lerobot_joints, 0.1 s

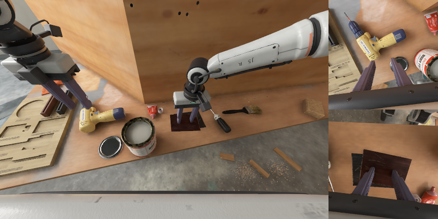R joints 114 21 -128 104 -72 58 -116, 433 -100 924, 0 0 -100, -10 100 0, 50. L joints 123 63 -109 114 108 -94 49, 395 296 1077, 0 0 -100, 0 -100 0, 46. Torso joints 403. Base. Head 0 52. Camera 146 0 1365, 62 0 -78, 0 -100 0
{"right_j1.pos": 113.8, "right_j2.pos": 21.0, "right_j3.pos": -127.9, "right_j4.pos": 103.6, "right_j5.pos": -72.3, "right_j6.pos": 58.2, "right_j7.pos": -115.5, "right_grip.pos": 39, "left_j1.pos": 123.1, "left_j2.pos": 63.1, "left_j3.pos": -108.8, "left_j4.pos": 114.1, "left_j5.pos": 107.7, "left_j6.pos": -94.3, "left_j7.pos": 49.2, "left_grip.pos": 36, "t1.pos": 402.7, "forward.pos": 0.0, "left.pos": 0.0, "turn_left.pos": 0.0, "pan.pos": 0.0, "tilt.pos": 51.6}

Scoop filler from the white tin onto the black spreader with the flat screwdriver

{"right_j1.pos": 114.5, "right_j2.pos": 23.5, "right_j3.pos": -128.3, "right_j4.pos": 108.6, "right_j5.pos": -75.0, "right_j6.pos": 57.9, "right_j7.pos": -121.0, "right_grip.pos": 39, "left_j1.pos": 123.0, "left_j2.pos": 63.0, "left_j3.pos": -108.8, "left_j4.pos": 114.0, "left_j5.pos": 107.7, "left_j6.pos": -94.3, "left_j7.pos": 49.2, "left_grip.pos": 36, "t1.pos": 402.6, "forward.pos": -0.1, "left.pos": 0.0, "turn_left.pos": 0.0, "pan.pos": 0.0, "tilt.pos": 51.6}
